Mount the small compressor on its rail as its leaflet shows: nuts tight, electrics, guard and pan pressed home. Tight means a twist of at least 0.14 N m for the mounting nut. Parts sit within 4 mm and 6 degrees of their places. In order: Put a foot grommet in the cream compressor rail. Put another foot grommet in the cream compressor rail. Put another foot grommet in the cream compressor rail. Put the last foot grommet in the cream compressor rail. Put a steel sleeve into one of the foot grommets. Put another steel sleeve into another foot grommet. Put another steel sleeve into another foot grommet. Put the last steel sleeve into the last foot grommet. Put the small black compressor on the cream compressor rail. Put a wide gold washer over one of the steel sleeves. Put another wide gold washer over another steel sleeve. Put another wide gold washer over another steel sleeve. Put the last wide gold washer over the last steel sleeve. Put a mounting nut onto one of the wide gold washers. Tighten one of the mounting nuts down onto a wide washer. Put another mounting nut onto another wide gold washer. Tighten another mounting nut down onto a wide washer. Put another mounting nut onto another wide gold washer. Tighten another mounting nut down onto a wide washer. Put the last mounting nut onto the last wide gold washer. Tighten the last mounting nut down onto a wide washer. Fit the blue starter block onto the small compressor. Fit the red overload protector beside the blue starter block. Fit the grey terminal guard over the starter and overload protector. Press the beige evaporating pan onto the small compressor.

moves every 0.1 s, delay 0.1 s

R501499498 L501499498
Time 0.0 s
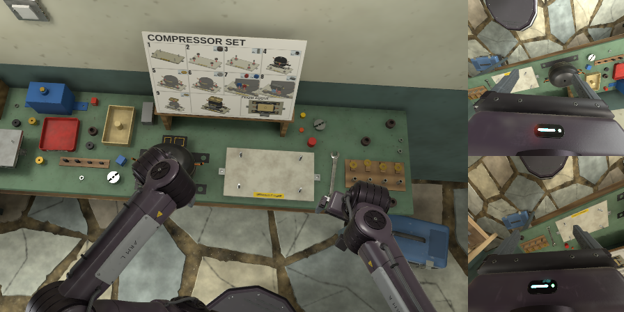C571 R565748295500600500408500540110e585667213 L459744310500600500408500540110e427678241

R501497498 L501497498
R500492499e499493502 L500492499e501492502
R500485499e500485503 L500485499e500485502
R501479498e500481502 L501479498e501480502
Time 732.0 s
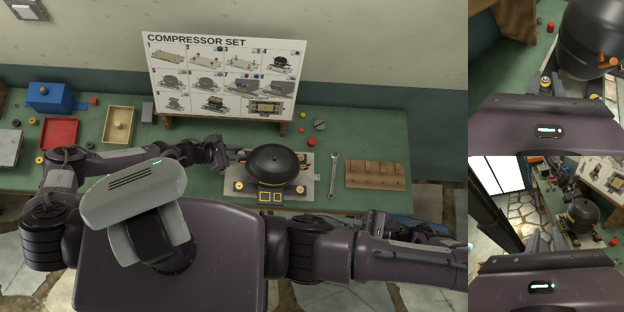C571 R565768294411540523525500597024e602659257 L507817363581553526531499405021e395734319

L498500500501484500500
L498499500500484500500
L499499500500484500500
L499499500500484500500
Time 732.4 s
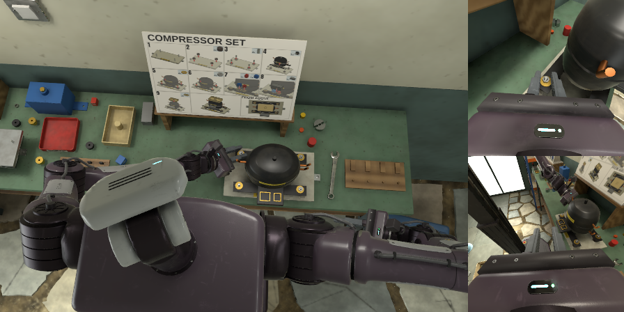C571 R565768294411540523525500597024e602659257 L507817363572553545554499416021e396739313

L498499500500486500500
L499499499500489500500
L499499499500493500500
hold
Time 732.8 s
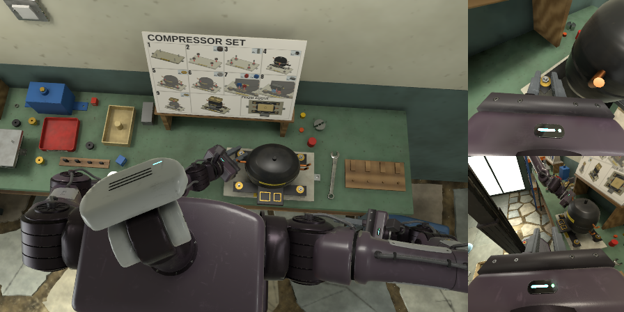C571 R565768294411540523525500597024e602659257 L507817364562553557568499427021e398742309

hold
L499499499501501500479
hold
L499500499500500499500
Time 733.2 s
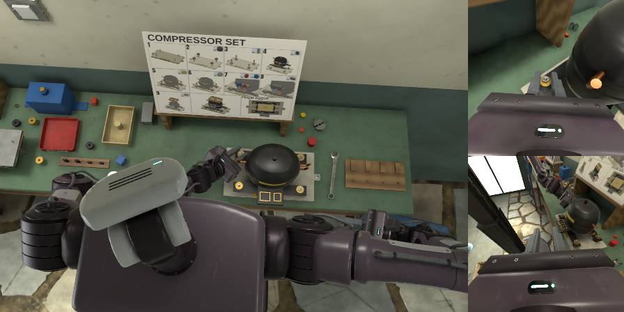C571 R565768294411540523525500597024e602659257 L506817364561553559569500428021e399742309

hold
hold
hold
L500499498500501500500
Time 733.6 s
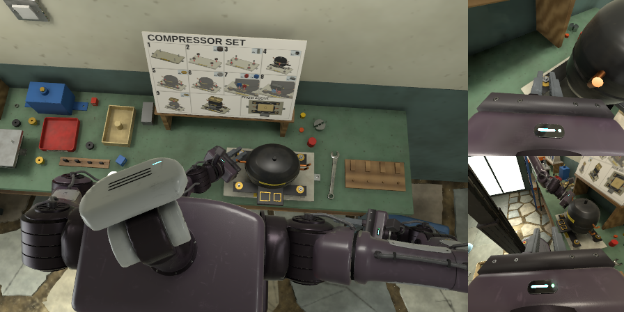C571 R565768294411540523525500597024e602659257 L506817364561553559570499428012e399742308

L500499498500505500500
L500499498500509500500
L501499498500513500500
L501499498500515500500
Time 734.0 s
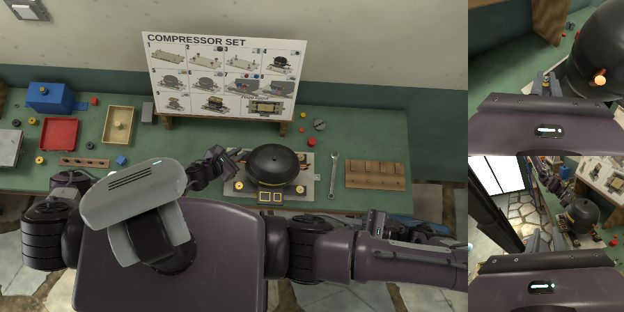C571 R565768294411540523525500597024e602659257 L506817364567553553562500422012e396740312

L500499498500516500500
L500499498500517500500
L500500498500516500500
L501500498500516500500
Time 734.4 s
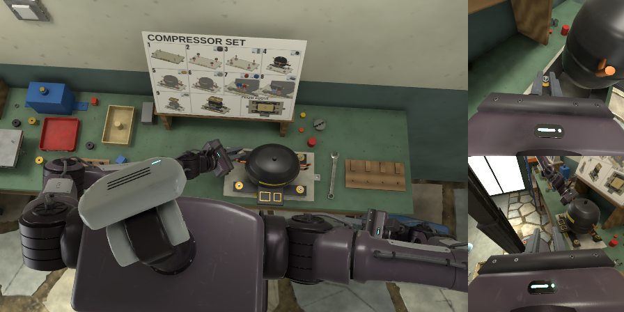C571 R565768294411540523525500597024e602659257 L507817363578553534540499408012e395735318

L501500498500516500500
L501500498500516500500
L501500498501516500500
L501499498501515500500
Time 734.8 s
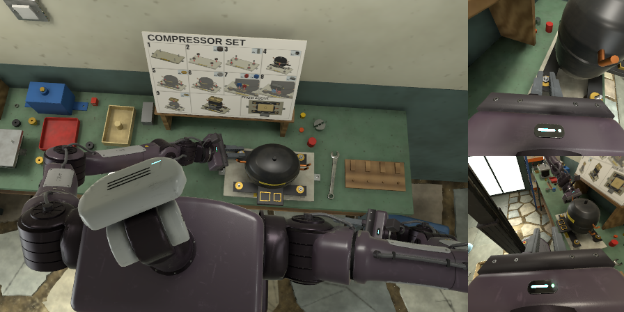C571 R565768294411540523525500597024e602659257 L507817363584553513516499401012e398730325

L500499498500513500500
L500499498500511500500
hold
hold
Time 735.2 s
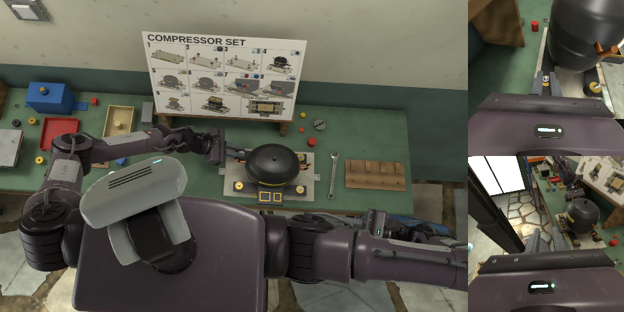C571 R565768294411540523525500597024e602659257 L507817362585553497497499400012e402727329

hold
L500499499500500500514
L500499499500501500509
hold
hold
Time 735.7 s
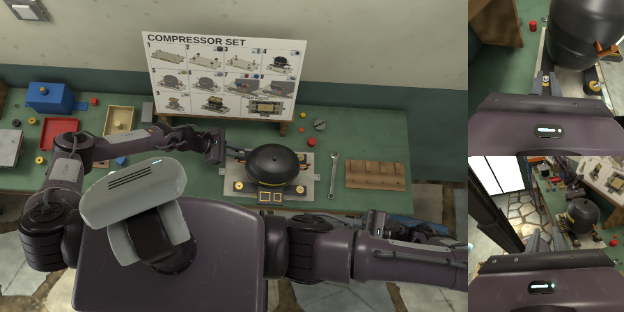C571 R565768294411540523525500597024e602659257 L507817362585553496496499400025e403727329

L499500500500497500500
L499500500501492500500
L498500500501489500500
L498499500500486499500
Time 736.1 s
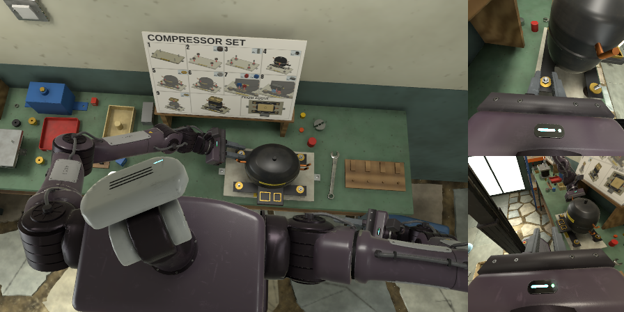C571 R565768294411540523525500597024e602659257 L507817362585553503504500400021e400729327

L499499500500484499500
L499499500500483500500
L499499500500483500500
L499499500500484500500
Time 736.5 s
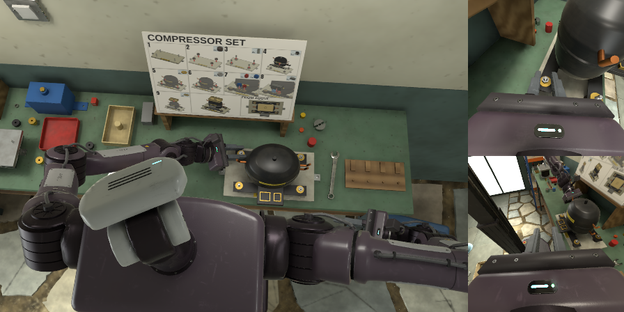C571 R565768294411540523525500597024e602659257 L507817363582553523528499404021e396734320

L498500500500484500500
L498499501500483500500
L499499500500483500500
L499499499501484500500
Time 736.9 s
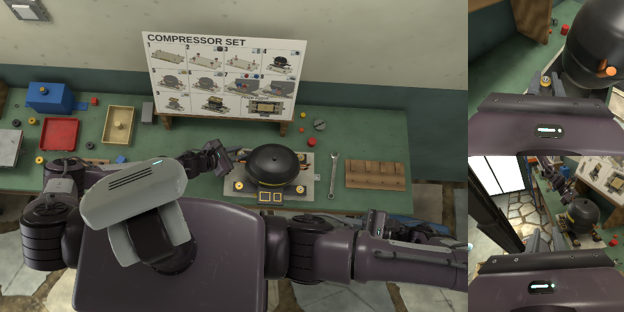C571 R565768294411540523525500597024e602659257 L507817364573553543551499414021e396739313

L498499500501485500500
L499499499500487500500
L499500499500491500500
hold
